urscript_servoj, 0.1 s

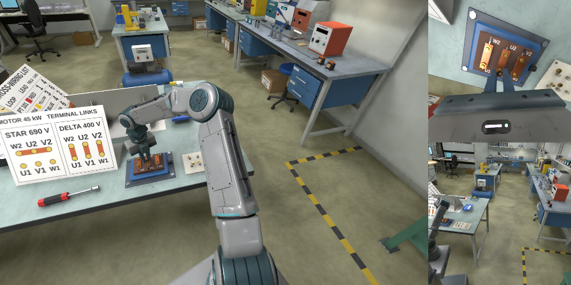R joints 24 55 50 85 -46 62 -152, 644 66 87, 0 0 -100, 15 -99 0, 12. Torso joints 555. Base. Camera -5 108 722, 63 -38 -68, -51 -86 0
servoj([0.4159, 0.9625, 0.8806, 1.4845, -0.8014, 1.0748, -2.6541])
rq_move(227)
set_torso([0.555])
set_base([0.000, 0.000, 0.0000])

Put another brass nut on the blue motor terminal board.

servoj([0.4139, 0.9666, 0.8769, 1.4856, -0.8041, 1.0696, -2.6506])
rq_move(255)
set_base([0.000, 0.000, 0.0003])
